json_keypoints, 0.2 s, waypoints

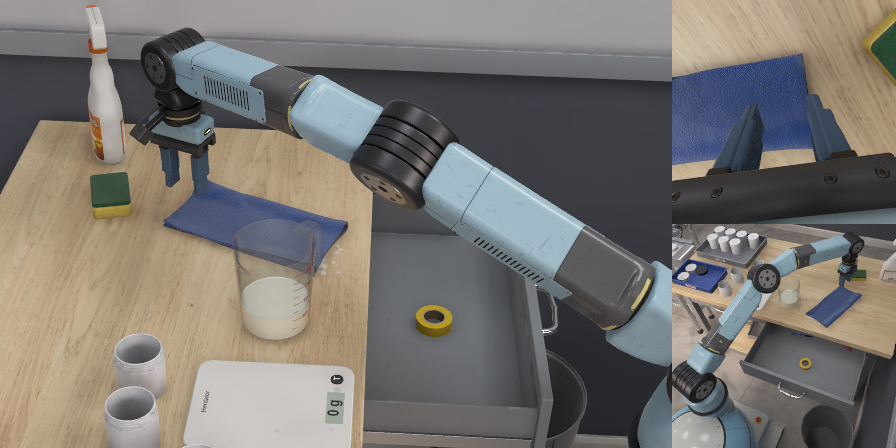R 938 -408 980, -2 0 -100, 92 -40 -1, 44. Camera 635 1134 1990, 3 -82 -57, -100 -5 2
{"arm": {"points": [940.4, -407.4, 1100.1, 909.0, -394.7, 980.6, 967.8, -420.6, 979.7]}}

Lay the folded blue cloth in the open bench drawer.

{"arm": {"points": [932.5, -417.2, 1087.1, 903.1, -403.2, 967.2, 960.3, -432.6, 967.0]}}
